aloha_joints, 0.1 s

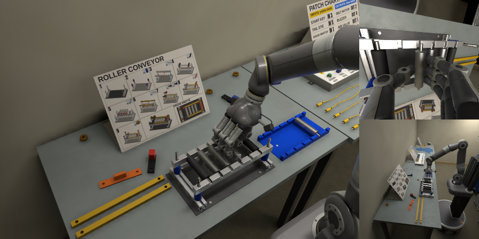R joints 25 6 17 125 7 66 -132, 456 50 920, -1 39 -92, -2 92 39, 20, tips 0 -21 175, 30 22 177, 0 22 177, -30 23 178. Torso joints 630. Base. Camera -20 523 1635, 64 -38 -67, -52 -85 -1
[0.428, 0.097, 0.297, 2.176, 0.130, 1.152, -2.310, 0.13, 0.000, -0.021, 0.175, 0.030, 0.022, 0.177, 0.000, 0.022, 0.177, -0.030, 0.023, 0.178, 0.630, 0.000, 0.000, 0.000]

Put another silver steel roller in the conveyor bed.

[0.429, 0.099, 0.295, 2.181, 0.132, 1.147, -2.314, 0.04, 0.000, -0.006, 0.169, 0.030, 0.015, 0.175, 0.000, 0.014, 0.175, -0.030, 0.014, 0.175, 0.630, 0.000, 0.000, 0.000]
